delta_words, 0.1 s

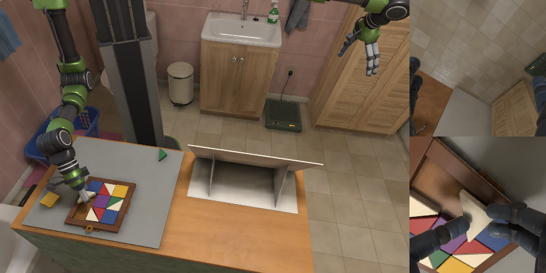R -404 853 451, 1 100 -3, -59 3 81, 17, tips 0 -17 128, 12 17 131, -12 17 131. L 571 509 823, 13 99 -6, -36 10 93, 126, tips 0 75 145, 12 -74 147, -12 -74 147. Base. Camera 897, 3 75 66, 100 -3 0

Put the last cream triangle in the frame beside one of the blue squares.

R right 1 down 4 near 1 tipaway 0 close 15t500511493i500489495m500489495 L right 0 B500500500
